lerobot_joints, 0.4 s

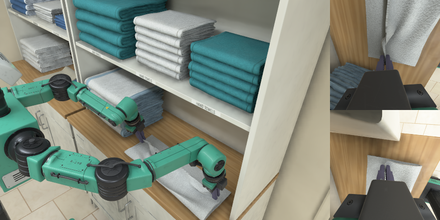R joints 83 67 -82 57 90 -74 77, 522 -555 42, 27 1 -96, -96 -3 -27, 4. L joints 95 -11 -105 68 81 -77 2, 529 -128 44, 33 5 -94, -93 -16 -34, 4. Torso joints 682. Camera -37 -865 810, 58 60 -55, 72 -69 0
{"right_j1.pos": 82.8, "right_j2.pos": 67.0, "right_j3.pos": -82.1, "right_j4.pos": 56.8, "right_j5.pos": 90.0, "right_j6.pos": -74.2, "right_j7.pos": 77.1, "right_grip.pos": 5, "left_j1.pos": 95.4, "left_j2.pos": -11.2, "left_j3.pos": -104.8, "left_j4.pos": 68.4, "left_j5.pos": 80.7, "left_j6.pos": -76.5, "left_j7.pos": 2.0, "left_grip.pos": 6, "t1.pos": 682.0}

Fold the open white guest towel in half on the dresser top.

{"right_j1.pos": 82.6, "right_j2.pos": 67.2, "right_j3.pos": -82.1, "right_j4.pos": 57.1, "right_j5.pos": 89.9, "right_j6.pos": -73.6, "right_j7.pos": 77.2, "right_grip.pos": 4, "left_j1.pos": 95.3, "left_j2.pos": -11.1, "left_j3.pos": -105.3, "left_j4.pos": 68.7, "left_j5.pos": 80.0, "left_j6.pos": -76.2, "left_j7.pos": 2.4, "left_grip.pos": 5, "t1.pos": 682.0}
